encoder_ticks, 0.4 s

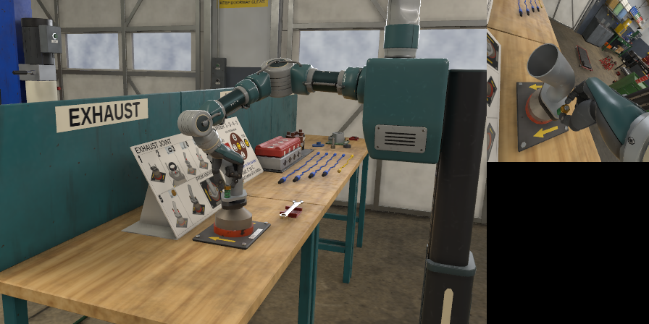R joints 95 9 -115 77 -74 108 14, 498 -49 165, 3 -9 -100, -61 -79 6, 11, tips 15 28 124, 16 65 124, 6 44 67, -10 41 61, -22 41 55. Torso joints 801. Base. Camera -5 1110 491, 36 -91 -20, -93 -37 2
3129,2149,738,2926,1203,3273,2209,11,15,28,124,16,65,124,6,44,67,-10,41,61,-22,41,55,801,0,0,2048

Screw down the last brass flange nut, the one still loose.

3128,2148,738,2924,1204,3274,2209,9,15,32,124,16,63,125,6,44,74,-10,41,66,-21,39,60,801,0,0,2048
